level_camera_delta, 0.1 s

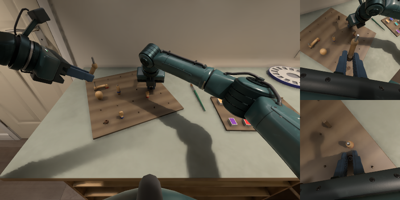R 6 373 524, 2 91 42, 100 0 -5, 14. L -180 199 332, 53 67 52, 70 0 -71, 15. Base. Head 0 41. Camera 396, 0 66 75, 100 0 0

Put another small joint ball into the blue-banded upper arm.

R499481497500500500486 L500500500500500500485 B500500500
